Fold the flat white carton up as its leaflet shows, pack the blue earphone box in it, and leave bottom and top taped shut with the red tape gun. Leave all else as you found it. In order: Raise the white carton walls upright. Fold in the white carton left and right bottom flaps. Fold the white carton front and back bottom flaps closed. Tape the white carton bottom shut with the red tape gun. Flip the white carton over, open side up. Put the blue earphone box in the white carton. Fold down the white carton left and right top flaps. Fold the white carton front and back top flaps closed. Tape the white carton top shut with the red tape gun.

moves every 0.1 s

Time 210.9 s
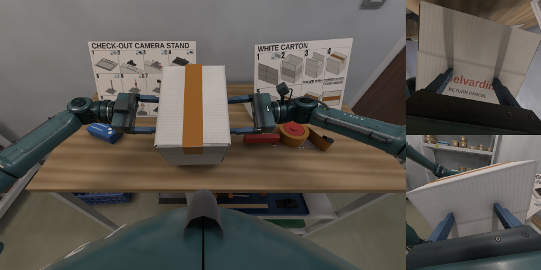C549 R514584344401511503499464593091e613561282 L470584342599510506498465594090e386579271 E500548

R495490500517500502500 L505493497517502498500
R495492500517500502500 L505495498517502499500
R494495501517500502500 L505497498517502499500e503504500
R494497500516500502500 L505499498516502499500
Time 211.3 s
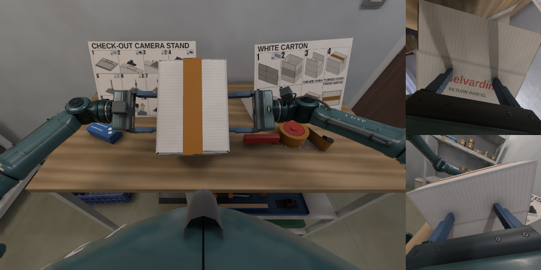C549 R514581344400508504498441581091e613563281 L470582342600506507498442582090e387581269 E500548

R494498500515500502500 L505500498516502499500
R495498500516500502500 L505500499516502499500
R495498500516499502500 L505500499516502499500
R495498500516499502500 L505500499516502500500
